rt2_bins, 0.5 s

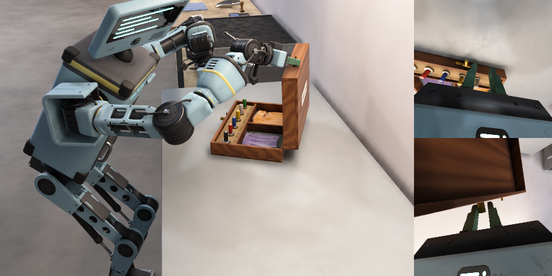R 718 1 321, 67 65 -35, -71 70 -6, 22. L 412 205 112, 21 -3 -98, 10 100 -1, 28. Base. Camera 724 -1434 794, -18 87 -47, 98 19 -4

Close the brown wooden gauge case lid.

0 85 132 124 108 96 167 206 128 128 128 128 128 128 191 128 128 128
